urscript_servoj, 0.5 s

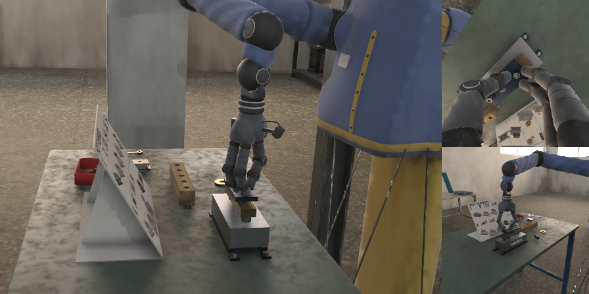R joints 102 -5 -100 93 -78 11 157, 633 274 155, 0 0 -100, 86 51 0, 17, tips 0 -20 177, 15 20 178, -15 19 178. Torso joints 725. Base. Camera 1184 1356 604, -39 -88 -29, -92 39 5
servoj([1.7850, -0.0864, -1.7472, 1.6281, -1.3627, 0.1969, 2.7467])
rq_move(227)
set_thumb([0.000, -0.020, 0.177])
set_index([0.015, 0.020, 0.178])
set_middle([-0.015, 0.019, 0.178])
set_torso([0.725])
set_base([0.000, 0.000, 0.0000])

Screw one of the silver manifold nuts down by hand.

servoj([1.8472, -0.0936, -1.8197, 1.6435, -1.2713, 0.2481, 1.9915])
set_thumb([0.000, -0.019, 0.176])
set_index([0.015, 0.019, 0.178])
set_middle([-0.015, 0.018, 0.178])
set_base([0.000, 0.000, -0.0002])
